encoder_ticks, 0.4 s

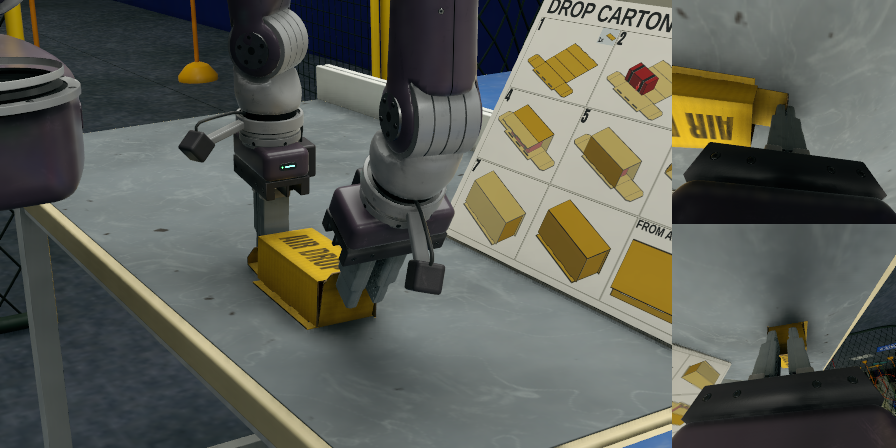R joints 13 66 -10 126 -97 -35 -4, 381 -133 48, 3 57 -82, -100 5 0, 16. L joints -21 51 16 106 -33 10 51, 390 84 22, 1 10 -100, 5 99 10, 1. Torso joints 777. Base. Camera -74 -965 416, 44 84 -31, 88 -47 -3
2193,2802,1930,3485,948,1654,2002,16,1809,2628,2234,3252,1675,2162,2623,1,777,0,0,2048

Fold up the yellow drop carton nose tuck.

2197,2806,1932,3484,954,1644,1989,16,1809,2630,2232,3252,1679,2163,2620,2,777,0,0,2048
